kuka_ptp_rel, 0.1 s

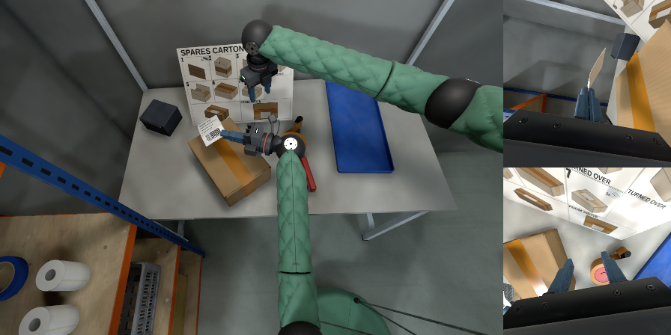R joints 54 22 -53 73 51 -97 -146, 926 -147 205, 1 0 -100, 5 -100 0, 52. L joints 17 -6 -31 83 97 75 -12, 844 35 209, 75 67 -1, -2 2 -100, 0. Torso joints 915. Base. Camera 414 157 845, 40 -19 -90, -52 -85 -6

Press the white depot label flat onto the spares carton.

L: PTP_REL {A1 0.55, A2 -0.13, A3 -2.00, A4 -0.71, A5 0.81, A6 3.76, A7 0.28}
